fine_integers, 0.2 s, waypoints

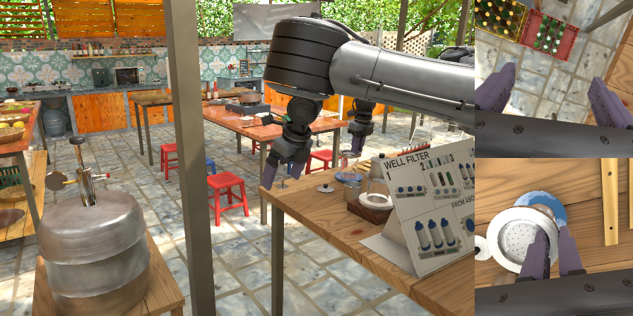R 541 -545 932, 11 -5 -99, -46 -89 0, 16. L 526 118 1028, 33 -8 -94, -25 -97 0, 94. Base. Camera 127 821 1354, 58 -75 -32, -80 -60 -3
54098,-54508,93173,30226,-7335,1923,1619,52602,11780,102830,30283,-3894,5318,9400,0,0,0

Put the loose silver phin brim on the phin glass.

53986,-54940,92473,30213,-7348,1939,1022,52610,11794,102839,30285,-3894,5318,9400,-13,30,-1
